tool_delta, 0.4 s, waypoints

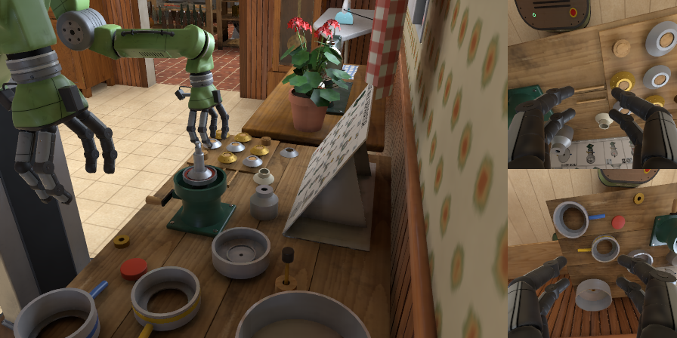R -253 302 514, 16 98 -6, 37 0 93, 72, tips 18 -44 147, 18 44 147, -18 44 147, -18 -44 147. L -115 472 1025, 12 99 -9, 49 2 87, 52, tips 18 34 146, 18 -34 146, -18 -33 146, -18 34 146. Base. Camera 574, 0 48 88, 100 -1 0

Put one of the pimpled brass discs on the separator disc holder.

R500500500500500500501t500500500i500500500m500500500r500500500 L499568548495516476501t500500500i500500499m500500500r500500500 B500500500
